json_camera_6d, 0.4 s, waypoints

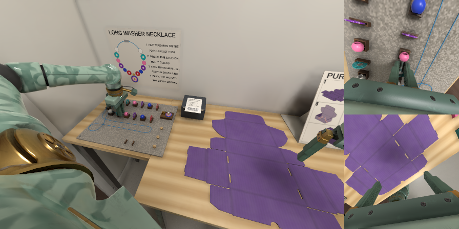R 366 125 274, 0 74 67, 79 41 -46, 110. L -266 -11 649, -8 73 68, -23 65 -72, 13. Base. Head 38 42. Camera 453, 0 -74 -67
{"right": {"position": [0.366, 0.125, 0.274], "rotation": [0.617, -0.527, 0.585, 0.787, 0.413, -0.458], "gripper": 0.110}, "left": {"position": [-0.266, -0.011, 0.649], "rotation": [0.971, 0.211, -0.113, -0.226, 0.654, -0.722], "gripper": 0.013}, "base": [0.000, 0.000, 0.000], "head": [0.665, 0.734]}

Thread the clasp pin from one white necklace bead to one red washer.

{"right": {"position": [0.366, 0.125, 0.274], "rotation": [0.617, -0.527, 0.585, 0.787, 0.413, -0.458], "gripper": 0.110}, "left": {"position": [-0.269, -0.011, 0.650], "rotation": [0.968, 0.230, -0.097, -0.227, 0.652, -0.723], "gripper": 0.013}, "base": [0.000, 0.000, 0.000], "head": [0.664, 0.734]}
